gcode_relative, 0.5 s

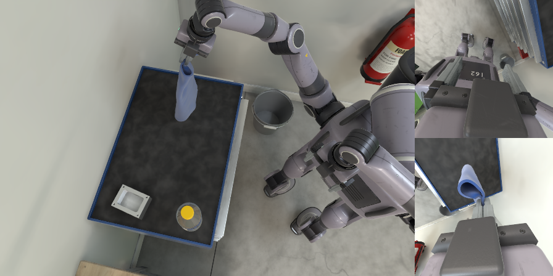R 423 -533 379, 25 -25 -94, 62 -70 35, 6. L 274 -55 293, 0 0 -100, 0 -100 0, 94. Camera 655 -55 1070, -20 -31 -93, -84 54 0

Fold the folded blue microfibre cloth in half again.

T1 G91 G1 X0.0 Y0.1 Z0.0 A-0.5 B0.0 C0.1 S0.0
